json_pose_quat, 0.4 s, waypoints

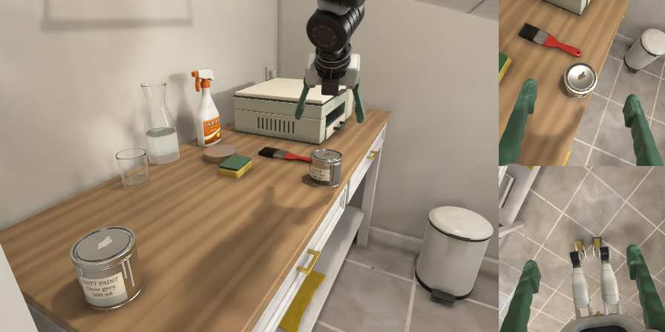R 433 6 366, 0 0 -100, 0 -100 0, 124. L 757 283 215, 54 -30 -79, -49 -87 0, 124. Camera 102 639 415, 88 -22 -42, -25 -97 -3
{"right": {"position": [0.433, 0.006, 0.366], "rotation": [0.000, -1.000, 0.000, -0.001], "gripper": 0.124}, "left": {"position": [0.757, 0.283, 0.215], "rotation": [0.082, 0.914, -0.242, 0.314], "gripper": 0.124}}

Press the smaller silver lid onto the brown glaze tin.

{"left": {"position": [0.750, 0.287, 0.220], "rotation": [0.082, 0.916, -0.237, 0.314]}}
